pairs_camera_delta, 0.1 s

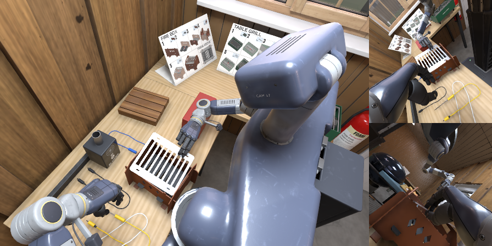R -9 125 901, -52 85 8, -5 7 -100, 1, tips 15 38 124, 24 54 125, 5 55 126, -10 40 61, -20 39 55. L -214 241 631, -7 60 80, -56 64 -53, 22, tips 15 -29 124, 24 -65 126, 6 -66 125, -10 -40 66, -22 -39 59. Base. Camera 1793, 8 -60 -80

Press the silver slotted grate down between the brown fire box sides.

R: position x=-1 y=-1 z=+0 rotation rx=+0.3 ry=+0.2 rz=+0.0 grip=-1 thumb thumb_x=+2 thumb_y=+17 thumb_z=-7 index index_x=-2 index_y=-9 index_z=-4 middle middle_x=+0 middle_y=-11 middle_z=-5 ring ring_x=+0 ring_y=+0 ring_z=-3 little little_x=+0 little_y=+0 little_z=-2 | L: position x=+0 y=+0 z=+0 grip=-1 thumb thumb_x=+0 thumb_y=+0 thumb_z=+0 index index_x=+0 index_y=+0 index_z=+0 middle middle_x=+0 middle_y=+0 middle_z=+0 ring ring_x=+0 ring_y=+0 ring_z=+0 little little_x=+0 little_y=-1 little_z=+0 | base forward=+0 left=+0 turn_left=+0.0
